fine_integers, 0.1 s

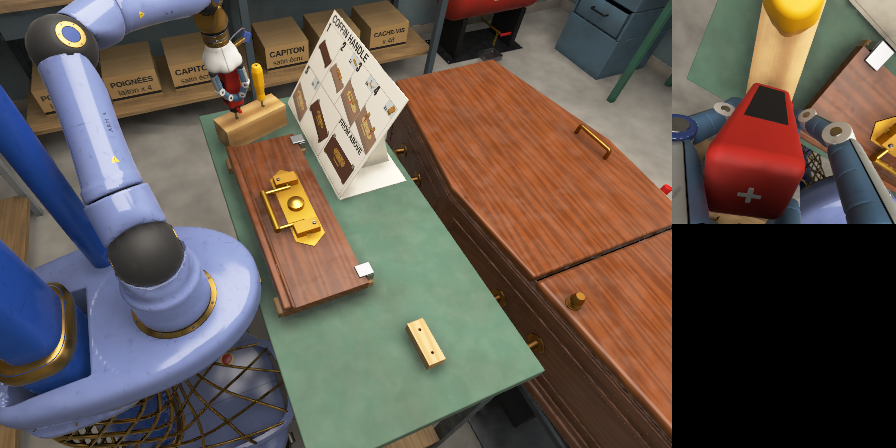R 303 464 156, 6 0 -100, 9 -100 0, 30, tips 0 -49 146, 13 2 148, 5 5 142. Base. Camera 187 -467 809, 25 56 -79, 92 -38 2
30314,46355,15582,-31359,-1342,-926,3020,0,-4882,14604,1331,220,14846,479,510,14224,0,0,0

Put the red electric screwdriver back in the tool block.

30307,46382,15639,-31334,-1341,-929,3053,0,-4982,14604,1430,320,14846,279,610,14224,0,0,0
